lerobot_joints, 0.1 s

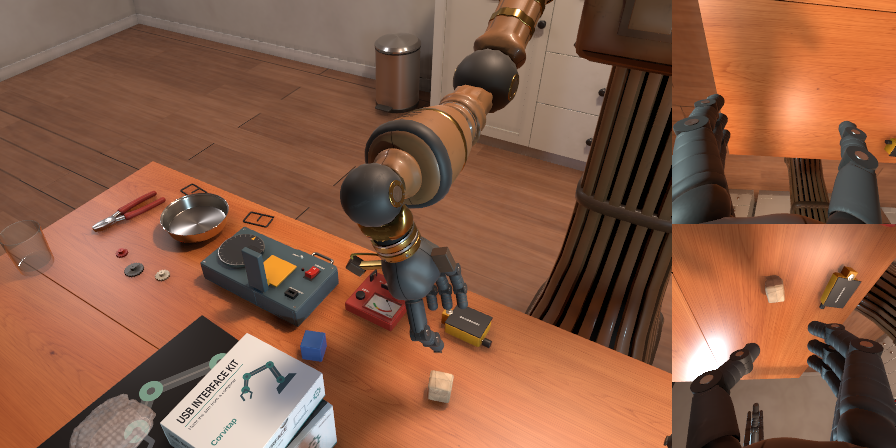R joints 52 -1 44 -159 105 -10, 673 -143 170, -17 36 -92, -96 -27 8, 56, tips 0 -38 145, 23 35 147, 0 35 147, -23 35 147. L joints 48 0 54 0 -103 90, 699 236 179, 0 0 -100, 0 -100 0, 126, tips 0 76 145, 23 -74 147, 0 -74 147, -23 -74 147. Torso joints 818. Camera 1162 65 783, -61 -47 -64, -57 82 -6
{"right_j1.pos": 51.7, "right_j2.pos": -1.0, "right_j3.pos": 43.8, "right_j4.pos": -158.9, "right_j5.pos": 104.8, "right_j6.pos": -10.2, "right_grip.pos": 44, "right_thumb_x.pos": 0.0, "right_thumb_y.pos": -37.9, "right_thumb_z.pos": 145.1, "right_index_x.pos": 23.0, "right_index_y.pos": 35.4, "right_index_z.pos": 146.6, "right_middle_x.pos": 0.0, "right_middle_y.pos": 35.4, "right_middle_z.pos": 146.6, "right_ring_x.pos": -23.0, "right_ring_y.pos": 35.4, "right_ring_z.pos": 146.6, "left_j1.pos": 48.4, "left_j2.pos": -0.1, "left_j3.pos": 54.4, "left_j4.pos": 0.0, "left_j5.pos": -102.9, "left_j6.pos": 89.9, "left_grip.pos": 100, "left_thumb_x.pos": 0.0, "left_thumb_y.pos": 75.8, "left_thumb_z.pos": 144.9, "left_index_x.pos": 23.0, "left_index_y.pos": -74.1, "left_index_z.pos": 146.5, "left_middle_x.pos": 0.0, "left_middle_y.pos": -74.1, "left_middle_z.pos": 146.5, "left_ring_x.pos": -23.0, "left_ring_y.pos": -74.1, "left_ring_z.pos": 146.5, "t1.pos": 818.2}

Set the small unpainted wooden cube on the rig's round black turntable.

{"right_j1.pos": 51.6, "right_j2.pos": -1.0, "right_j3.pos": 44.2, "right_j4.pos": -158.9, "right_j5.pos": 105.1, "right_j6.pos": -10.2, "right_grip.pos": 44, "right_thumb_x.pos": 0.0, "right_thumb_y.pos": -37.8, "right_thumb_z.pos": 145.2, "right_index_x.pos": 23.0, "right_index_y.pos": 35.6, "right_index_z.pos": 146.6, "right_middle_x.pos": 0.0, "right_middle_y.pos": 35.6, "right_middle_z.pos": 146.6, "right_ring_x.pos": -23.0, "right_ring_y.pos": 35.6, "right_ring_z.pos": 146.6, "left_j1.pos": 48.3, "left_j2.pos": -0.1, "left_j3.pos": 54.9, "left_j4.pos": 0.0, "left_j5.pos": -103.1, "left_j6.pos": 90.0, "left_grip.pos": 100, "left_thumb_x.pos": 0.0, "left_thumb_y.pos": 75.8, "left_thumb_z.pos": 144.8, "left_index_x.pos": 23.0, "left_index_y.pos": -74.1, "left_index_z.pos": 146.5, "left_middle_x.pos": 0.0, "left_middle_y.pos": -74.1, "left_middle_z.pos": 146.5, "left_ring_x.pos": -23.0, "left_ring_y.pos": -74.1, "left_ring_z.pos": 146.5, "t1.pos": 791.5}
